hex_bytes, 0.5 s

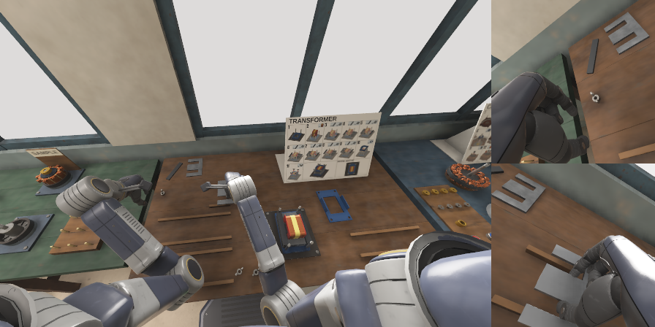R -74 598 361, -20 98 1, -8 -3 100, 20, tips 15 23 124, 15 70 125, 7 45 63, -10 43 56, -22 42 51. L -360 524 290, 0 100 -1, 26 0 -97, 17, tips 15 -24 124, 15 -69 125, 7 -43 74, -10 -40 66, -21 -39 59. Base. Camera 1456, 0 76 65, 100 0 0

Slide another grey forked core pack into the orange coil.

6C278171380082A7E9F2E800800800800800800800800800800800800800800800800800800800800800D2E800800800800800800800800800800800800800800800800800800
